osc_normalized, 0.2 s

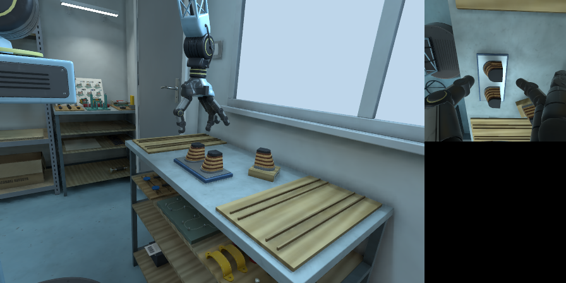R 566 68 146, 1 0 -100, 100 -1 1, 90, tips 0 -57 176, 30 121 160, 0 56 179, -30 125 157. Base. Camera 134 -631 307, 57 78 -25, 81 -58 7

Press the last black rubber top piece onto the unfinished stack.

[-0.065, 0.127, 0.087, 0.000, 0.000, 0.000, -0.48, 0.000, -0.043, 0.001, 0.000, 0.012, -0.002, 0.000, 0.046, 0.001, 0.000, 0.000, 0.000, 0.000, 0.000, 0.000]
